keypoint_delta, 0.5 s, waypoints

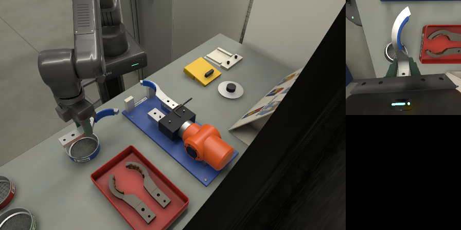R -248 581 443, 0 100 0, 76 0 -64, 30. Base. Camera 723, 1 76 65, 100 -2 0

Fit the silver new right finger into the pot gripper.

R562501551495500475504501529 B500500500
